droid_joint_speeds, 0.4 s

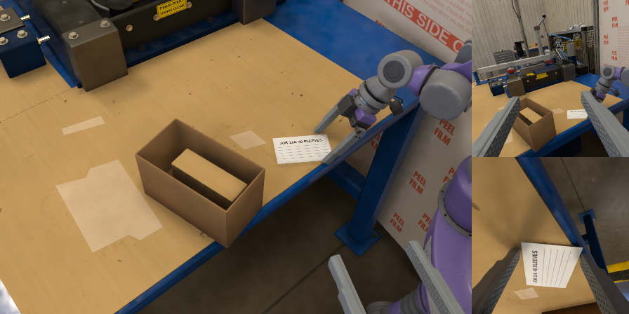R joints 37 -9 142 26 67 -53, 298 -301 15, 49 9 -87, -19 98 0, 80. L joints 42 -15 106 87 113 81, 309 162 356, 31 -95 -7, -95 -31 -7, 80. Torso joints 333. Camera 442 404 817, 5 -63 -78, -100 -8 0

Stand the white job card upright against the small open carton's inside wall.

[0.01, 0.01, 0.01, 0.02, 0.01, -0.01, 0.50, 0.00, 0.00, 0.00, 0.00, 0.00, 0.00, 0.00, 0.000]
